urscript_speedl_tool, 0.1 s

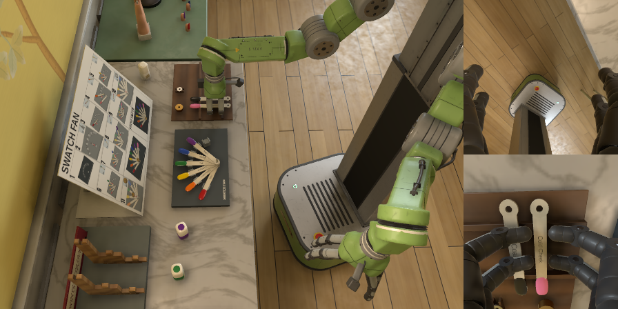R -37 1086 831, 0 100 0, 3 0 -100, 16, tips 18 -16 130, 18 16 130, -18 16 131, -18 -16 130. L 256 884 234, -16 99 -4, -83 -12 55, 126, tips 18 74 147, 18 -74 147, -18 -74 147, -18 74 147. Base. Camera 1898, 1 86 51, 100 -2 0

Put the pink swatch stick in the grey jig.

speedl(in_tool([0.000, 0.000, 0.000, 0.00, 0.00, 0.00]), a=5) # right
rq_move(244) # right
set_thumb([0.000, 0.000, 0.000]) # right
set_index([0.000, 0.000, 0.000]) # right
set_middle([0.000, 0.000, 0.000]) # right
set_ring([0.000, 0.000, 0.000]) # right
speedl(in_tool([0.000, 0.000, 0.000, 0.00, 0.00, 0.00]), a=5) # left
rq_move(0) # left
set_thumb([0.000, 0.000, 0.000]) # left
set_index([0.000, 0.000, 0.000]) # left
set_middle([0.000, 0.000, 0.000]) # left
set_ring([0.000, 0.000, 0.000]) # left
set_base([0.000, 0.000, 0.00])
